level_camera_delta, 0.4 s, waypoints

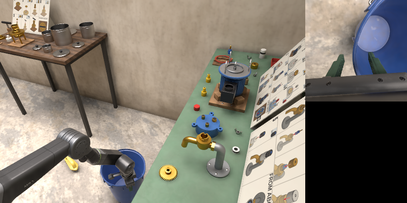R -209 1206 775, -6 99 13, -37 -14 92, 55. Base. Camera 1459, -4 61 79, 100 6 0

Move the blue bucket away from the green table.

R499525504500501500500
